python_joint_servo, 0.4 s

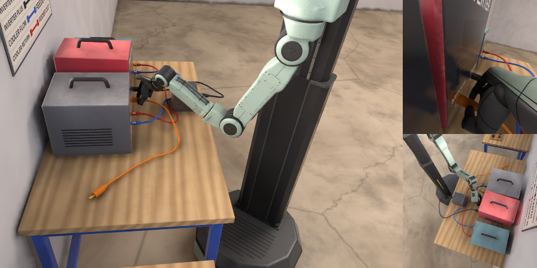R joints 79 17 102 -20 -79 64, 162 -634 855, 29 -32 -90, -74 -68 0, 7, tips 20 37 129, 24 73 131, 8 54 76, -14 52 67. Torso joints 586. Base. Camera 1158 296 1725, -69 -39 -61, -55 83 8
arm.servo_j([1.372, 0.300, 1.773, -0.351, -1.383, 1.117])
arm.gripper.move(0.007)
arm.move_thumb(0.020, 0.037, 0.129)
arm.move_index(0.024, 0.073, 0.131)
arm.move_middle(0.008, 0.054, 0.076)
arm.move_ring(-0.014, 0.052, 0.067)
torso.move(0.586)
base.move(0.000, 0.000, 0.000)

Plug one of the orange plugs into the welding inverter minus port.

arm.servo_j([1.382, 0.290, 1.789, -0.339, -1.386, 1.100])
arm.gripper.move(0.000)
arm.move_thumb(0.023, 0.052, 0.122)
arm.move_index(0.027, 0.058, 0.123)
arm.move_ring(-0.013, 0.052, 0.067)
